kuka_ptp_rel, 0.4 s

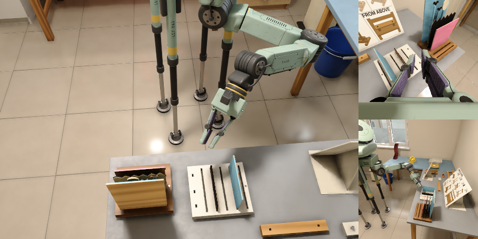R joints -50 80 72 127 107 59 -26, 707 -235 158, 46 -68 -57, -81 -58 5, 15. Torso joints 555. Base. Camera 1125 -472 924, -55 19 -81, 35 94 -1

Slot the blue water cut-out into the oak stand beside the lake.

PTP_REL {A1 -4.20, A2 -1.16, A3 3.07, A4 8.03, A5 16.52, A6 8.08, A7 -20.45}
